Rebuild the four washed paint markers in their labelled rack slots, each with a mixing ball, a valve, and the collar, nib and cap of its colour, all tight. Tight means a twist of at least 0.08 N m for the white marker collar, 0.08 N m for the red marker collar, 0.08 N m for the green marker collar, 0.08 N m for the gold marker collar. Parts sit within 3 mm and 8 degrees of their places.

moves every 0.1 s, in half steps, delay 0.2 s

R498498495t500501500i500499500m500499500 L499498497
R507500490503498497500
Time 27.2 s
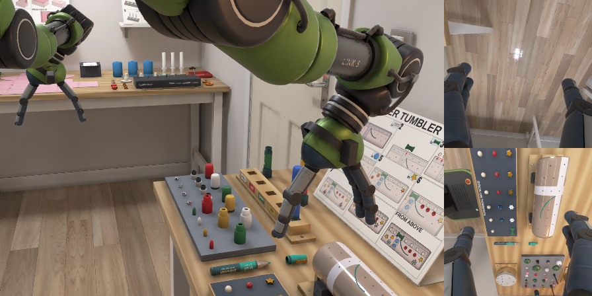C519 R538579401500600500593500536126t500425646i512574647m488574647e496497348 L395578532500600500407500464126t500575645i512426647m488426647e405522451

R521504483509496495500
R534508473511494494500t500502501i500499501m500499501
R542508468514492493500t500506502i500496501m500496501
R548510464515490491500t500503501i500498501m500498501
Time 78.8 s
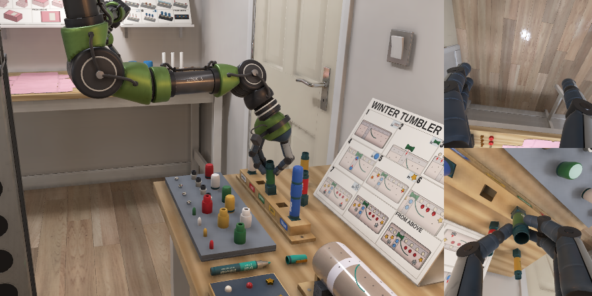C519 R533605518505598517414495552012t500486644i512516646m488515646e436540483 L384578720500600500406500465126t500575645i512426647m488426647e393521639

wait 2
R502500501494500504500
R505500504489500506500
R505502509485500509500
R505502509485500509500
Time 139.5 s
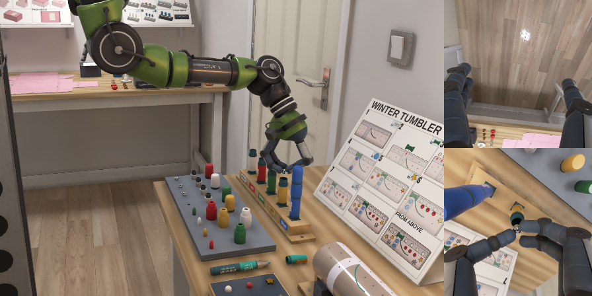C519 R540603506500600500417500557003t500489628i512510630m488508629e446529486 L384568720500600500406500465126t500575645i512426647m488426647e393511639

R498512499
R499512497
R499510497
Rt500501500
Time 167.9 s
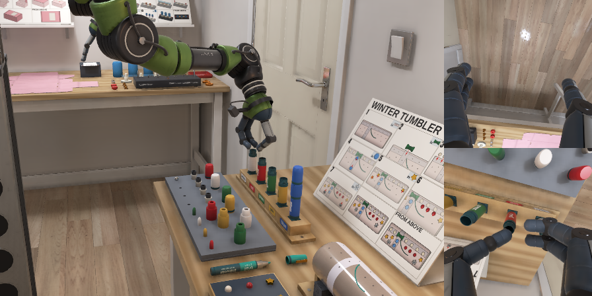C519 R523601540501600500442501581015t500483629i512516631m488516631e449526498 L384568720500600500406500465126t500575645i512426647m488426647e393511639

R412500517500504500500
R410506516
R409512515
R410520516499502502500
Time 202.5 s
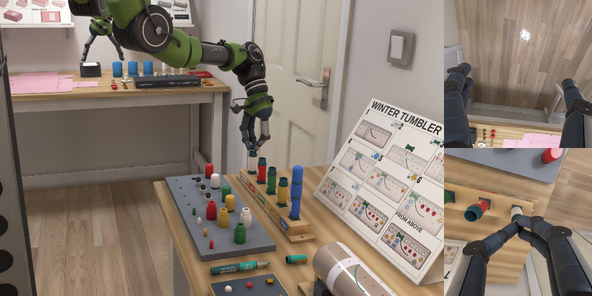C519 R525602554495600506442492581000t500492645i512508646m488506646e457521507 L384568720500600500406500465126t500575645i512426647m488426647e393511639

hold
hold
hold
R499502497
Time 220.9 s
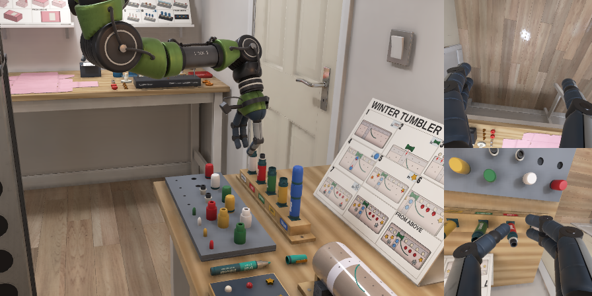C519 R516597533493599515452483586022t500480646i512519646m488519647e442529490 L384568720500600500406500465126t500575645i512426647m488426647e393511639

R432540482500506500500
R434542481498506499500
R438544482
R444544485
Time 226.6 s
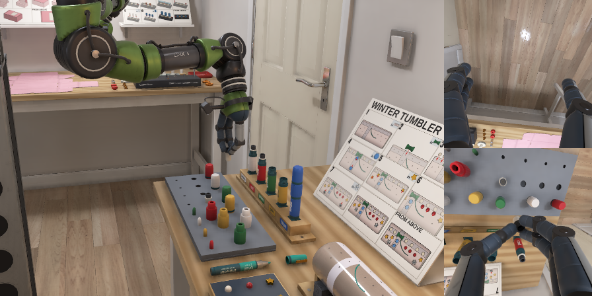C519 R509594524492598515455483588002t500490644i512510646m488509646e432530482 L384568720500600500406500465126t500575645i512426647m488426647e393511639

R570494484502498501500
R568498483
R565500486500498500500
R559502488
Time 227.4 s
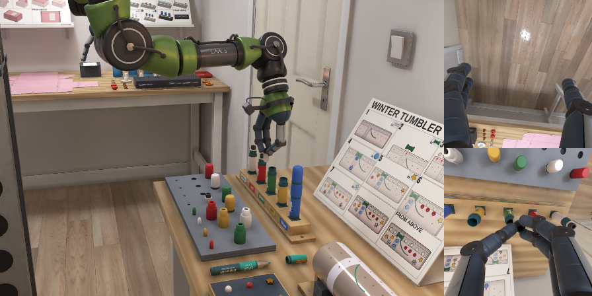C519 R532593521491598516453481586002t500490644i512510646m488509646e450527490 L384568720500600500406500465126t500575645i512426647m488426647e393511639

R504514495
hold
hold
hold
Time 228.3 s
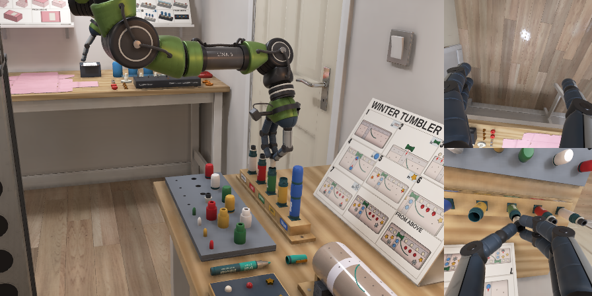C519 R535596520492598517453481586002t500490644i512510646m488509646e453526491 L384568720500600500406500465126t500575645i512426647m488426647e393511639

R499506497
R499508497
R499508497
hold
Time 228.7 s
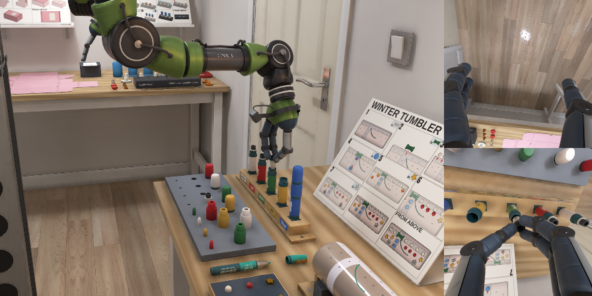C519 R535598521492598517453481586002t500490644i512510646m488509646e453526491 L384568720500600500406500465126t500575645i512426647m488426647e393511639

hold
hold
hold
hold
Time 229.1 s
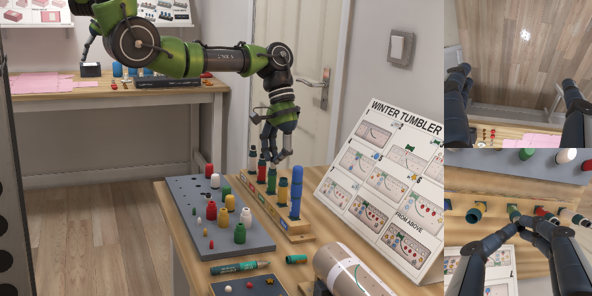C519 R535599521492598517453481586002t500490644i512510646m488509646e454526491 L384568720500600500406500465126t500575645i512426647m488426647e393511639

hold
hold
hold
R499502497t500505499i500492496
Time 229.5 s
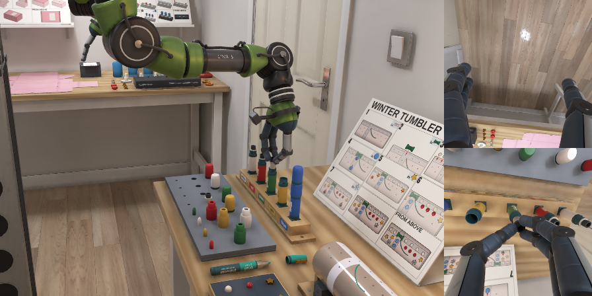C519 R535599521492598517453481586002t500490644i512510646m488509646e454526491 L384568720500600500406500465126t500575645i512426647m488426647e393511639

R497504497
R498506495
hold
hold
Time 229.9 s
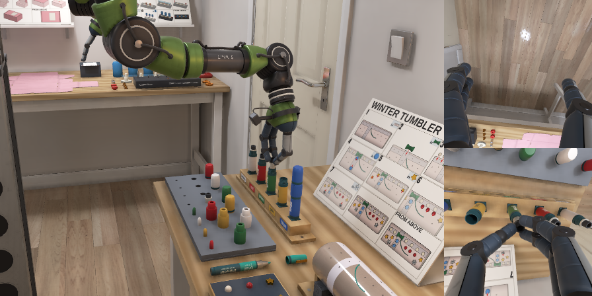C519 R535599521492598517453481586002t500490645i512510646m488509646e454526491 L384568720500600500406500465126t500575645i512426647m488426647e393511639

R499500497
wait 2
R499500497
hold
R499504497
R497506497
R497510497
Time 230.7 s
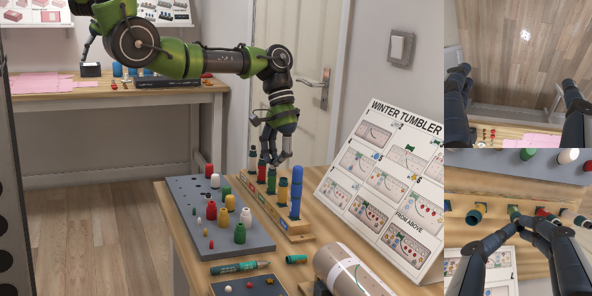C519 R535600520492598517453481586002t500490645i512510646m488509646e454526491 L384568720500600500406500465126t500575645i512426647m488426647e393511639

R497512497
R499514497
R499512497
hold
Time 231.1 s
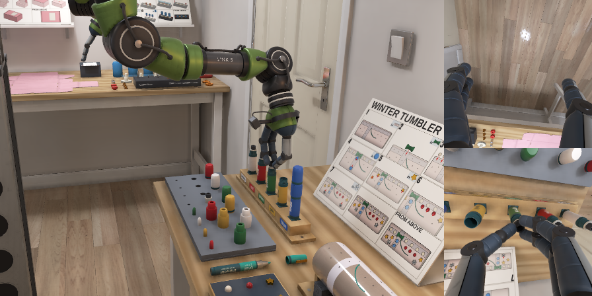C519 R535602520492598517453481586002t500490645i512510646m488509646e454526491 L384568720500600500406500465126t500575645i512426647m488426647e393511639

Rt500507497i500494498m500494498
hold
hold
hold
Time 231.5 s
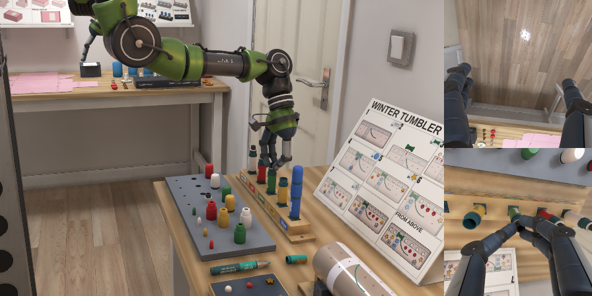C519 R535603520492598517453482586002t500490644i512510646m488509646e454526491 L384568720500600500406500465126t500575645i512426647m488426647e393511639

R496500498
R496498498t500505498i500495498m500495498
Rt500502499i500498499m500498499
Rt500499500i500501500m500501500
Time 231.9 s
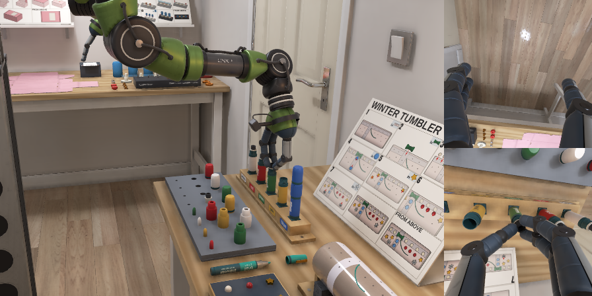C519 R535603520492598517453481586002t500491644i512511646m488509646e454526491 L384568720500600500406500465126t500575645i512426647m488426647e393511639

R499498497t500498500i500502500m500502500
Rt500496500i500504500m500504500
R499498497t500495500i500505500m500505500
Rt500492501i500508500m500509500
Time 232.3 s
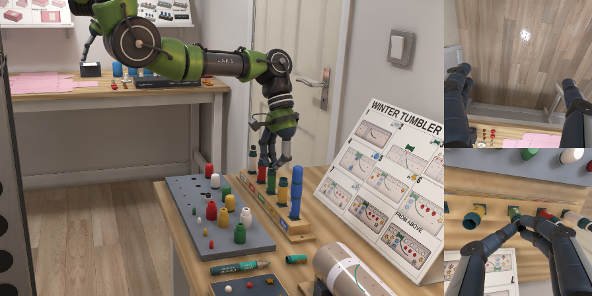C519 R535602520492598517453481586004t500490644i512512646m488510646e454526491 L384568720500600500406500465126t500575645i512426647m488426647e393511639

Ri500505500m500507500
Rt500495501
hold
hold
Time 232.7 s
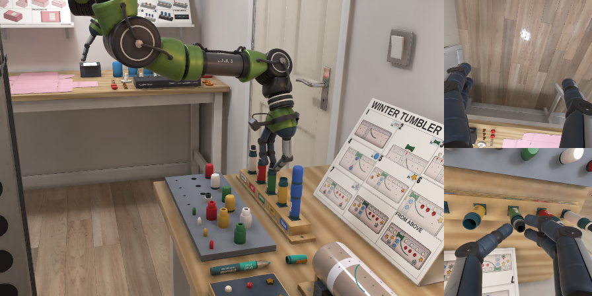C519 R535602520492598517453481586018t500483645i512518646m488517646e454526491 L384568720500600500406500465126t500575645i512426647m488426647e393511639

hold
R499488497
R497478497
R491468496500498500500
R483464495500496500500
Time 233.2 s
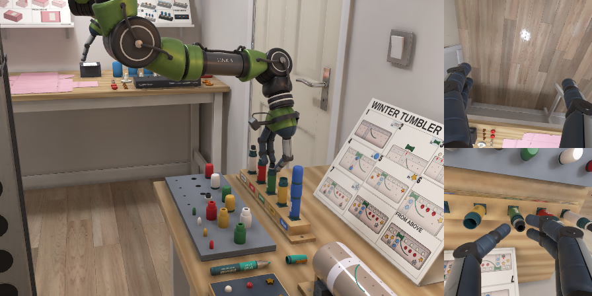C519 R535601520492598517453481586021t500481645i512519646m488519646e454526491 L384568720500600500406500465126t500575645i512426647m488426647e393511639

R466470494500488500500
R451482492500480500500
R437498490498474499500
R430506490498470499500
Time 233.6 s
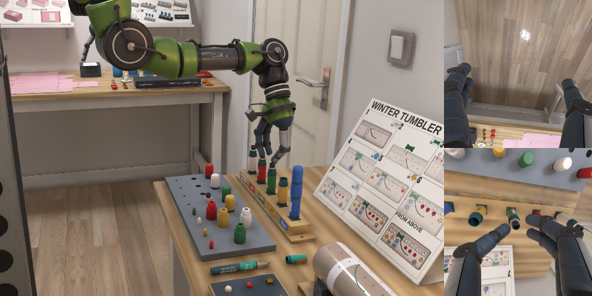C519 R531596520491598516450482584021t500481645i512519646m488519646e450527489 L384568720500600500406500465126t500575645i512426647m488426647e393511639

R426514490498468499500
R426520490498466499500
R424528489498466499500
R426534490498464499500
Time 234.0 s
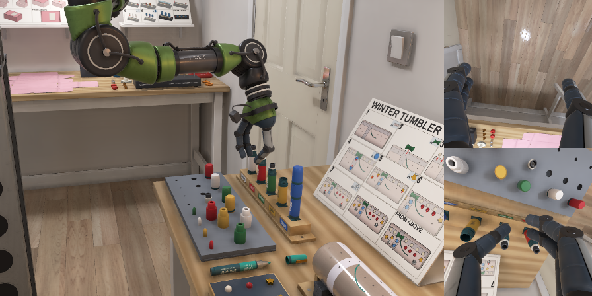C519 R519597518489599513435483574021t500481645i512519646m488519646e439530485 L384568720500600500406500465126t500575645i512426647m488426647e393511639

R429538489500464500500
R430540490500466500500
R434544491501476498500
R439546491501486498500
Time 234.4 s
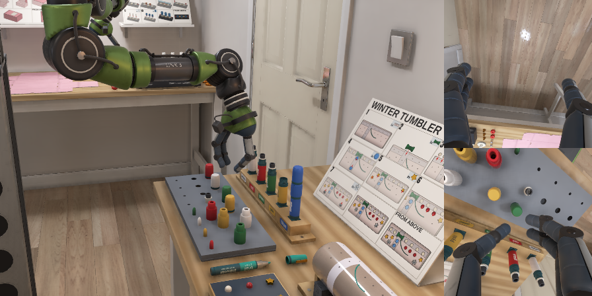C519 R507603517487599509421484559021t500481645i512519646m488519646e428531479 L384568720500600500406500465126t500575645i512426647m488426647e393511639

R452550490
R465552491
R479552493
R489550495
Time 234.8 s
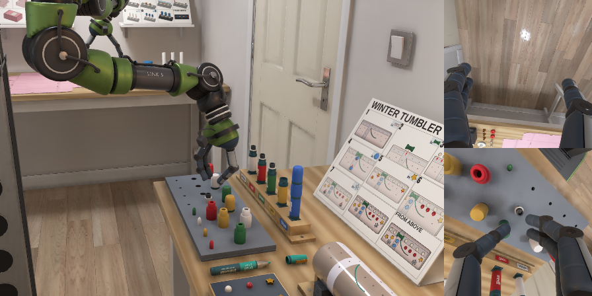C519 R497611516487599508416485552021t500481645i512519646m488519646e420530474 L384568720500600500406500465126t500575645i512426647m488426647e393511639

R497542497
R497534497
R499520497500500500500
hold
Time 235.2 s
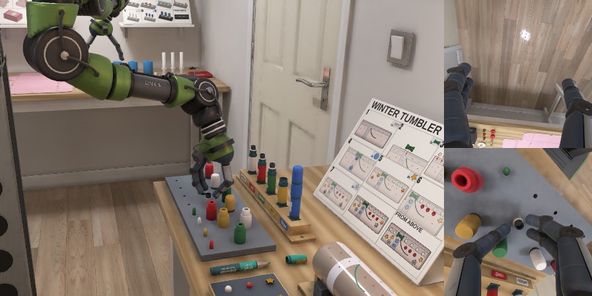C519 R495620515487599508416485552022t500481645i512519646m488519646e421530474 L384568720500600500406500465126t500575645i512426647m488426647e393511640

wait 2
Rt500503500i500497500m500496500
Rt500504500i500496500m500495500
R498498499
Rt500501500i500499500m500499500
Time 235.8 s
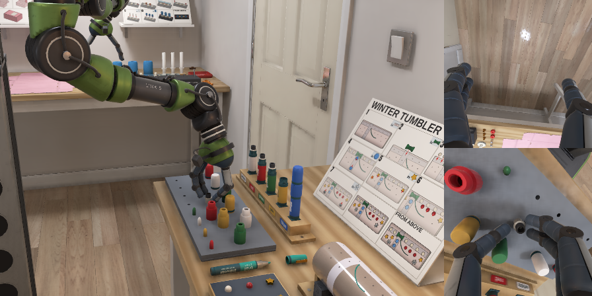C519 R495622515487599508416484552021t500481645i512519646m488519646e421530475 L384568720500600500406500465126t500575645i512426647m488426647e393511639

Rt500504499i500497499m500497499
R499498497t500501500i500499500m500499500
Rt500504499i500497499m500496499
Rt500503501i500497501m500496501
Ri500497501
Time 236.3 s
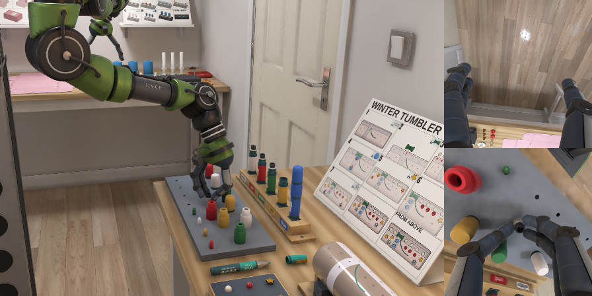C519 R495621515487599508416485552011t500486645i512515646m488514646e421530475 L384568720500600500406500465126t500575645i512426647m488426647e393511639

Rt500502501i500497501
Rt500501499i500500499m500499499
Rt500504498i500497498m500497498
hold
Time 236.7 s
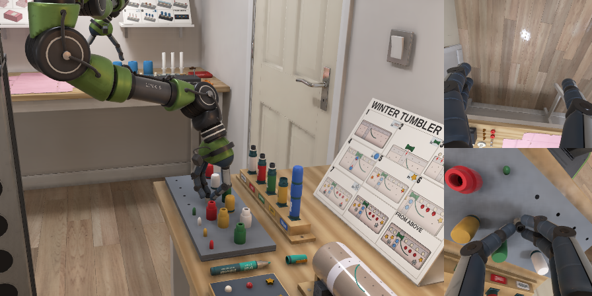C519 R495621515487599508416485552006t500488646i512512647m488511647e421530475 L384568720500600500406500465126t500575645i512426647m488426647e393511639

Rt500506498i500496499m500495499
Ri500496499m500495498
Rt500506498i500496499m500494498
Rt500506497i500495498m500493497
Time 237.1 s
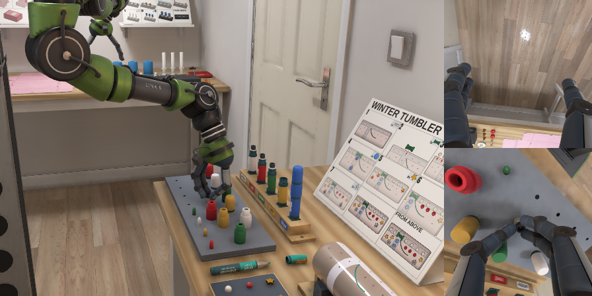C519 R495621515487599508416485552004t500489645i512511646m488510646e421530475 L384568720500600500406500465126t500575645i512426647m488426647e393511639

Rt500507497i500494498m500492497
hold
hold
R501492498
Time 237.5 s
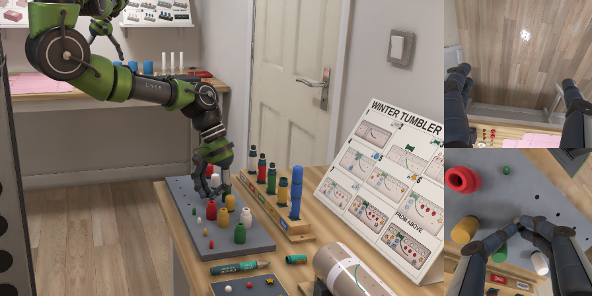C519 R495621515487599508416485552003t500491644i512511646m488510647e421530475 L384568720500600500406500465126t500575645i512426647m488426647e393511639

R501486498
R499478497
R497476497
R497476497
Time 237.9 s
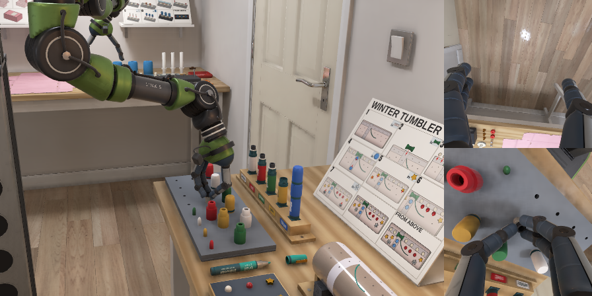C519 R495620515487599508416485552002t500491644i512511646m488510647e421530475 L384568720500600500406500465126t500575645i512426647m488426647e393511639

R498480499
R498486499
hold
hold
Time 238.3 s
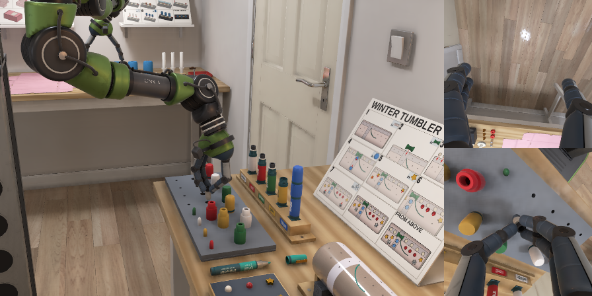C519 R495617515487599508416485552002t500491644i512511646m488510647e420530474 L384568720500600500406500465126t500575645i512426647m488426647e393511639

hold
R499490497
R499480497
R499468497
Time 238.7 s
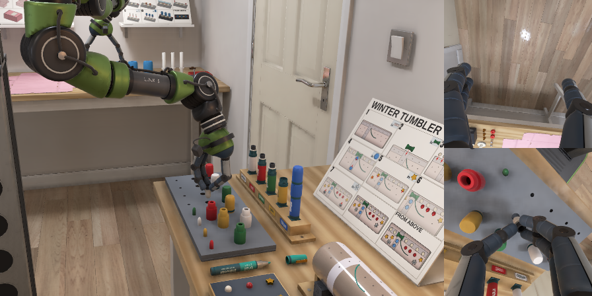C519 R495616515487599508416485552002t500491644i512511646m488510647e420530474 L384568720500600500406500465126t500575645i512426647m488426647e393511639

R499460497
R501452498
R504448495
R518444493502498501500
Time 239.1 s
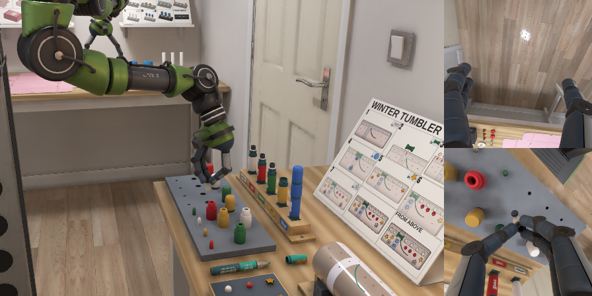C519 R495610515487599508416485552002t500491644i512511646m488510647e418530473 L384568720500600500406500465126t500575645i512426647m488426647e393511639

R533446490501498503500
R549452488503498503500
R560458487503496503500
R566466483
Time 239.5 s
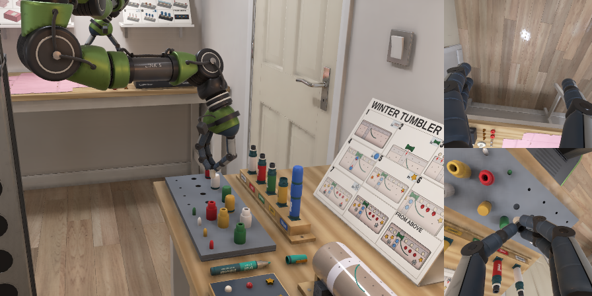C519 R498601515486599509416484551002t500491644i512511646m488510647e418530473 L384568720500600500406500465126t500575645i512426647m488426647e393511639

R570470478501496503500
R573476477
R576480476501498503500
R577486478
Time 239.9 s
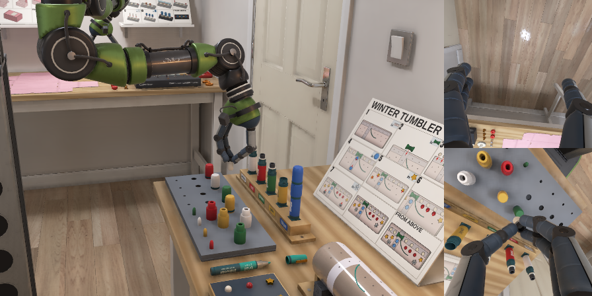C519 R510595512484598510415481549002t500491644i512511646m488510647e425531478 L384568720500600500406500465126t500575645i512426647m488426647e393511640

R577490478502498501500
R574494479502498501500
R570498480502496501500
R565500480502498501500
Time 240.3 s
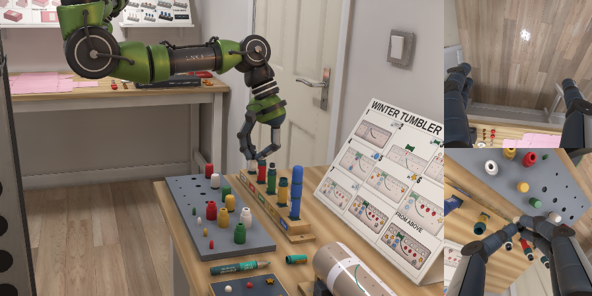C519 R523593509482598510415480548002t500491644i512511646m488510647e435530482 L384568720500600500406500465126t500575645i512426647m488426647e393511639

R561502480502498501500
R553506483
R546508485
R531514489
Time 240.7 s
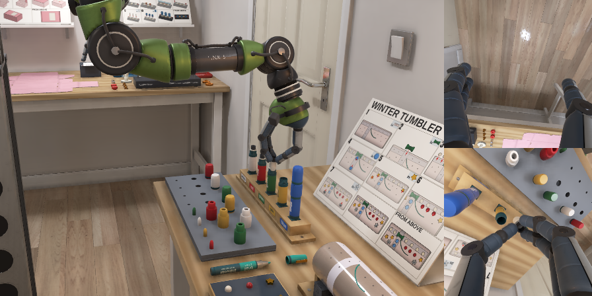C519 R535593506481598511414478546002t500491644i512511646m488510647e446529484 L384568720500600500406500465126t500575645i512426647m488426647e393511639

R518516493
R506514496
hold
hold
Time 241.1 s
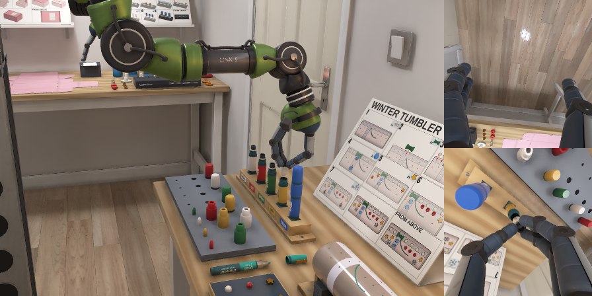C519 R540596504481598511414478546002t500491644i512511646m488510647e452527485 L384568720500600500406500465126t500575645i512426647m488426647e393511639

hold
R497502497
R498504495
R498506495
R498506495
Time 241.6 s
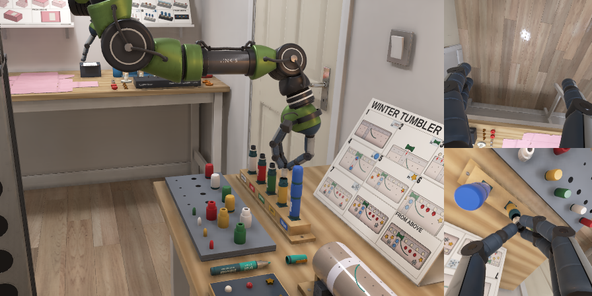C519 R540596504481598511414478546002t500491644i512511646m488510647e452527485 L384568720500600500406500465126t500575645i512426647m488426647e393511639

hold
R497502497
hold
hold
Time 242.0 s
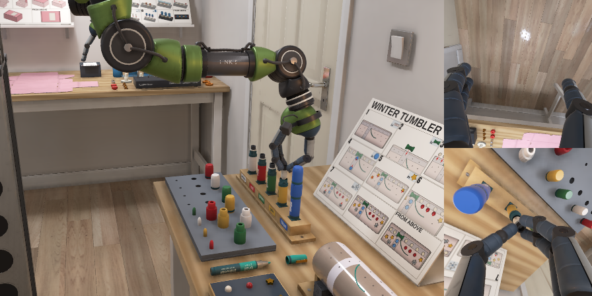C519 R540597504481598511414478546002t500491644i512511646m488510647e452527485 L384568720500600500406500465126t500575645i512426647m488426647e393511639

hold
R499502497
R499506497
R499508497
R498508499
R498506499
hold
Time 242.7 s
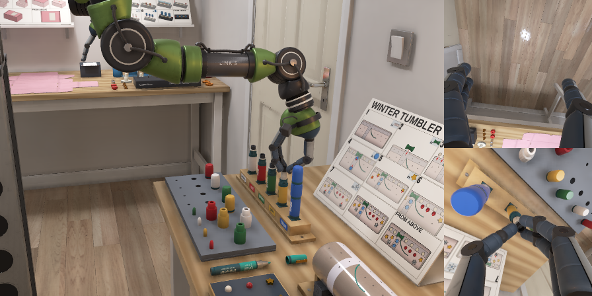C519 R540598504481598511414478546002t500491644i512511646m488510647e452527485 L384568720500600500406500465126t500575645i512426647m488426647e393511639

hold
hold
hold
hold
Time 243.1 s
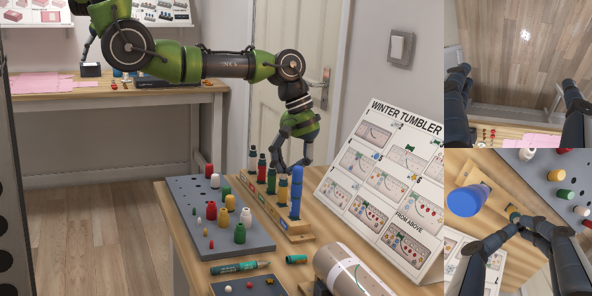C519 R540599504481598511414478546002t500491644i512511646m488510647e452527485 L384568720500600500406500465126t500575645i512426647m488426647e393511639

R499504497
R499508497
R499514497
R499516497
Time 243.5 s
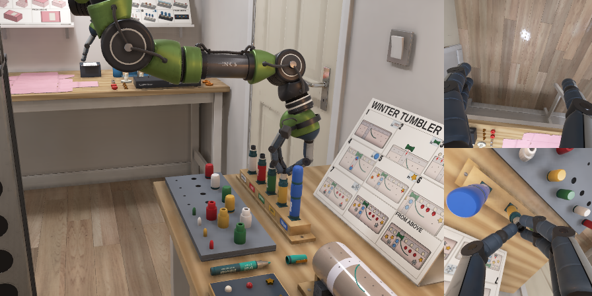C519 R540599504481598511414478546002t500491644i512510646m488510647e452527485 L384568720500600500406500465126t500575645i512426647m488426647e393511639

R499516497
R500514496
hold
R499504497
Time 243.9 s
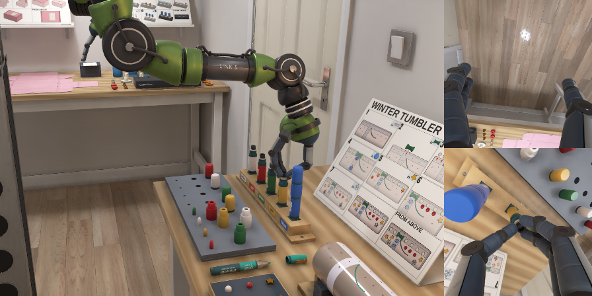C519 R540602504481598511414478546002t500491644i512510646m488510647e453527485 L384568720500600500406500465126t500575645i512426647m488426647e393511639

hold
hold
hold
hold
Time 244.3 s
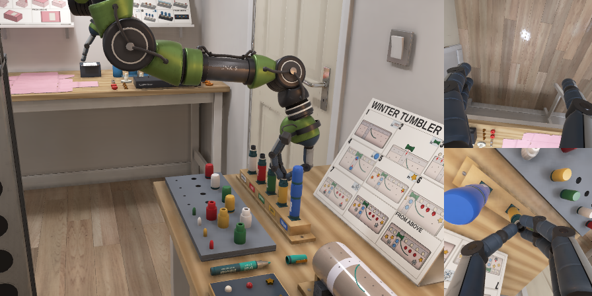C519 R540603504482598511414478546002t500491644i512511646m488510647e454527485 L384568720500600500406500465126t500575645i512426647m488426647e393511639

hold
hold
hold
hold
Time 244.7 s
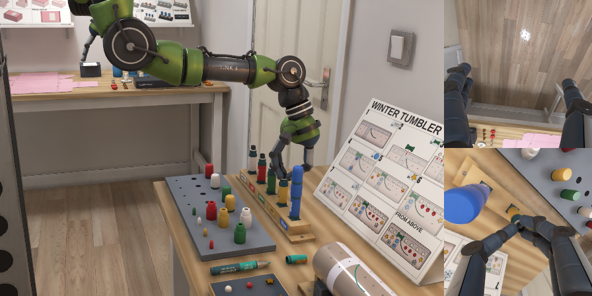C519 R540603504481598511414478546002t500491644i512511646m488510647e454527485 L384568720500600500406500465126t500575645i512426647m488426647e393511639

hold
hold
hold
hold
